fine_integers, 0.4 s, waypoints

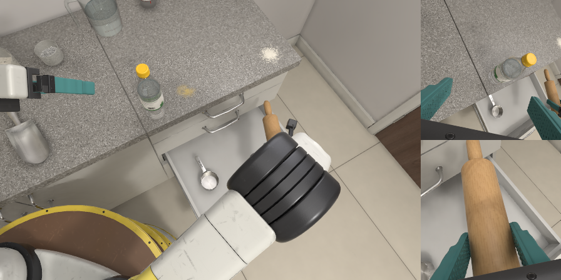R 657 -428 308, 46 4 -89, 35 -93 14, 55. L 480 77 701, 54 -18 -83, 10 -96 27, 110. Camera 277 -269 1150, 37 7 -93, 27 -96 3
65690,-42839,30792,29489,5791,7294,5539,47985,7661,70148,27865,2477,7954,10999

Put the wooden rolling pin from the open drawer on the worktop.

65873,-41280,40857,29729,3212,8122,4551,47975,7686,70153,27854,2482,7963,10999
